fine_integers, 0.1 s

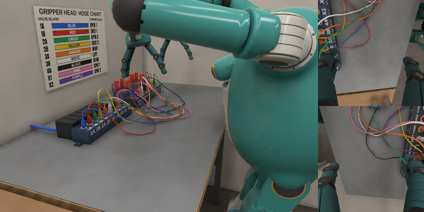R 419 -286 228, -13 1 -99, 99 0 -13, 126, tips 0 -75 145, 12 73 147, -12 73 147. L 420 87 229, -15 -1 -99, -99 1 15, 126, tips 0 75 146, 12 -74 147, -12 -74 147. Base. Camera 69 861 391, 34 -89 -32, -94 -35 -1
41887,-28562,22817,-21508,-21500,1280,12610,0,-7483,14543,1152,7343,14693,-1151,7344,14709,42045,8733,22947,21256,-21491,-1498,12610,0,7502,14553,1151,-7395,14683,-1152,-7414,14664,0,0,0

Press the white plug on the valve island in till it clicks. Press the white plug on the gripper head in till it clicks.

done
